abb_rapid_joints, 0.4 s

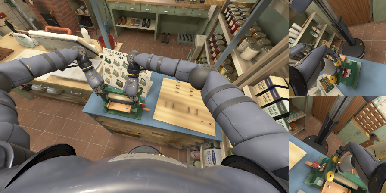R joints 74 -2 -90 63 110 -94 -107, 427 78 221, 1 0 -100, -99 14 -1, 17, tips 15 31 124, 24 64 125, 6 62 125, -10 40 60, -20 39 55. L joints 79 53 -96 80 119 -91 -121, 461 307 221, 1 -1 -100, 80 60 0, 17, tips 15 -32 124, 23 -63 125, 6 -65 125, -10 -40 60, -21 -39 54. Torso joints 911. Base. Camera 119 5 747, 52 3 -85, 6 -100 0
T_ROB_R: MoveAbsJ [74.0,-1.9,-90.4,62.9,110.4,-93.8,-107.3], vmax, fine, tool0;
T_ROB_R: g_MoveTo 17.2;
T_ROB_R: Set_thumb [14.9,30.7,124.2];
T_ROB_R: Set_index [23.8,63.7,125.0];
T_ROB_R: Set_middle [6.2,62.1,124.8];
T_ROB_R: Set_ring [-9.5,39.9,60.4];
T_ROB_R: Set_little [-20.4,39.0,54.7];
T_ROB_L: MoveAbsJ [78.6,53.3,-96.4,80.0,118.7,-90.7,-120.6], vmax, fine, tool0;
T_ROB_L: g_MoveTo 16.8;
T_ROB_L: Set_thumb [15.4,-32.1,123.9];
T_ROB_L: Set_index [23.5,-62.6,125.0];
T_ROB_L: Set_middle [6.2,-65.2,125.1];
T_ROB_L: Set_ring [-9.5,-40.2,59.7];
T_ROB_L: Set_little [-20.6,-39.1,54.0];
Set_torso [910.8];
Set_base [0.0,0.0,0.0];

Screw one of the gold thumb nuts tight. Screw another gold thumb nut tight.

T_ROB_R: MoveAbsJ [72.0,14.9,-89.7,86.3,103.4,-62.3,-58.7], vmax, fine, tool0;
T_ROB_R: g_MoveTo 2.3;
T_ROB_R: Set_thumb [16.9,48.5,119.1];
T_ROB_R: Set_index [22.6,56.2,123.0];
T_ROB_R: Set_middle [5.9,55.0,122.1];
T_ROB_R: Set_ring [-9.5,40.8,56.7];
T_ROB_R: Set_little [-20.8,40.1,51.4];
T_ROB_L: MoveAbsJ [82.7,44.3,-102.4,82.8,102.8,-105.0,-153.9], vmax, fine, tool0;
T_ROB_L: g_MoveTo 1.8;
T_ROB_L: Set_thumb [16.7,-47.0,119.3];
T_ROB_L: Set_index [22.0,-54.4,122.5];
T_ROB_L: Set_middle [5.4,-56.7,121.5];
T_ROB_L: Set_ring [-9.5,-41.2,56.7];
T_ROB_L: Set_little [-20.6,-40.1,52.0];
